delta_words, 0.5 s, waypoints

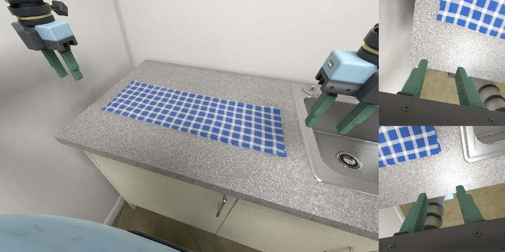R 263 211 210, 0 100 0, 95 0 -31, 44. L -330 211 402, 0 100 0, 95 0 -30, 44. Camera 395, 0 72 69, 100 0 0

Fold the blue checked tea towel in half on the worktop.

done
